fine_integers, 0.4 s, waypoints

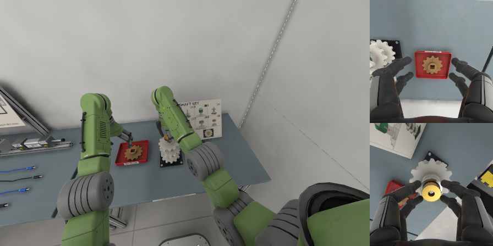R 583 4 231, 0 0 -100, -83 -55 1, 38, tips 19 -27 146, 18 27 146, -18 27 146, -18 -27 146. L 558 253 239, -1 -1 -100, 0 100 -1, 80, tips 18 48 146, 18 -48 147, -18 -47 146, -18 48 146. Base. Camera 117 -12 757, 72 -12 -68, -17 -99 0
58288,395,23053,27622,-14862,-34,3793,1885,-2718,14632,1842,2675,14640,-1842,2672,14617,-1842,-2666,14626,55764,25298,23887,31,-31340,89,7987,1837,4793,14623,1842,-4794,14655,-1842,-4745,14629,-1842,4776,14628,0,0,0

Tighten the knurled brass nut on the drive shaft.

58322,369,23052,31295,-2384,-46,3516,1885,-2519,14632,1842,2475,14640,-1842,2472,14617,-1842,-2466,14626,55742,25283,23917,13,-31326,85,8028,1832,4800,14626,1842,-4829,14654,-1842,-4781,14629,-1842,4810,14628,-17,-13,-2
